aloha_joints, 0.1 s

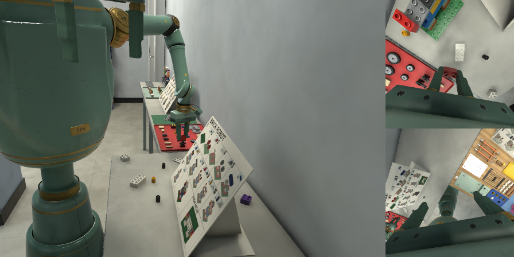R joints 126 30 -105 90 -99 114 -160, 452 -147 528, 0 0 -100, 0 -100 0, 110. L joints 39 100 -101 114 71 -34 19, 138 514 110, 0 0 -100, -31 -95 0, 31. Torso joints 476. Base. Camera 797 -432 567, -51 79 -34, 83 55 6
[0.679, 1.752, -1.766, 1.989, 1.240, -0.595, 0.339, 0.28, 2.194, 0.528, -1.831, 1.579, -1.723, 1.984, -2.798, 1.00, 0.476, 0.000, 0.000, 0.000]

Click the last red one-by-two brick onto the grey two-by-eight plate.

[0.703, 1.718, -1.624, 1.929, 1.471, -0.750, 0.092, 0.00, 2.194, 0.528, -1.831, 1.578, -1.723, 1.985, -2.798, 1.00, 0.476, 0.000, 0.000, 0.000]
